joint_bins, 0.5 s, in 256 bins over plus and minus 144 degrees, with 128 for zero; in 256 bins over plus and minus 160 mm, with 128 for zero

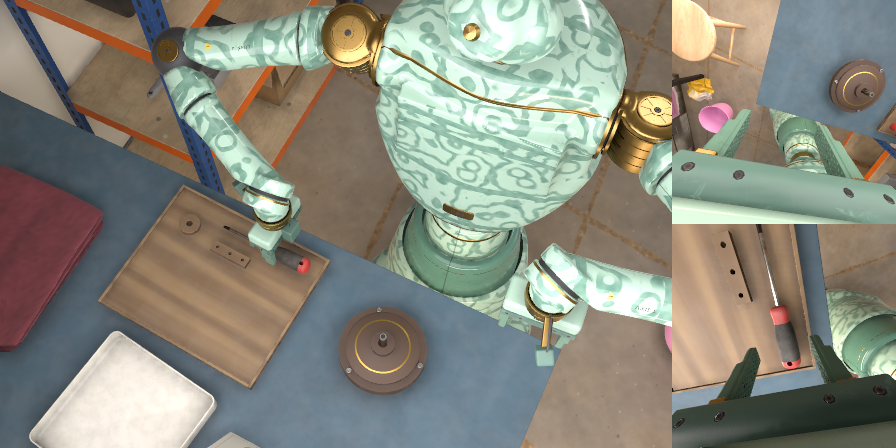R joints 66 74 -93 133 88 -87 5, 304 -301 83, 0 0 -100, -99 11 0, 63. L joints 103 48 -82 125 143 -122 -61, 373 185 313, 0 0 -100, 0 -100 0, 80. Torso joints 364. Base. Camera 855 114 1545, -39 -20 -90, -40 92 -4

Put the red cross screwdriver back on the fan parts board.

136 130 133 130 142 119 130 186 128 128 128 128 128 128 128 184 128 128 128 128
